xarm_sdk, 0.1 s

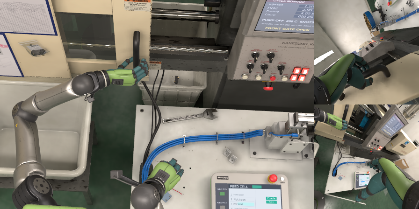R 391 0 1451, 0 0 -100, 90 44 0, 96, tips 15 -12 123, 21 106 124, 4 106 125, -13 107 122, -28 104 102. L 580 426 1320, 85 48 -21, -49 87 1, 30, tips 15 -24 124, 21 -69 125, 4 -70 125, -12 -69 122, -28 -70 109. Camera 133 -296 2916, 24 32 -92, 84 -54 4
right.set_servo_cartesian([390.7, -0.1, 1450.7, 180.0, 0.0, 115.8])
right.set_gripper_position(850)
right.move_thumb(14.9, -11.9, 123.1)
right.move_index(21.1, 105.6, 124.2)
right.move_middle(3.9, 106.2, 125.3)
right.move_ring(-12.6, 106.7, 121.6)
right.move_little(-28.2, 104.3, 102.2)
left.set_servo_cartesian([579.6, 425.8, 1319.5, 178.0, 77.7, -152.7])
left.set_gripper_position(267)
left.move_thumb(15.4, -24.1, 124.4)
left.move_index(20.9, -69.0, 125.3)
left.move_middle(4.2, -69.7, 125.1)
left.move_ring(-12.4, -68.6, 121.7)
left.move_little(-27.8, -70.3, 109.3)

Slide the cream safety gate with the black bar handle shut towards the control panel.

left.set_servo_cartesian([580.7, 426.8, 1319.6, 178.1, 77.8, -152.6])
left.set_gripper_position(195)
left.move_thumb(15.4, -27.3, 124.5)
left.move_index(20.9, -64.0, 125.2)
left.move_middle(4.2, -64.7, 125.0)
left.move_ring(-12.4, -63.6, 121.7)
left.move_little(-27.8, -65.3, 109.3)
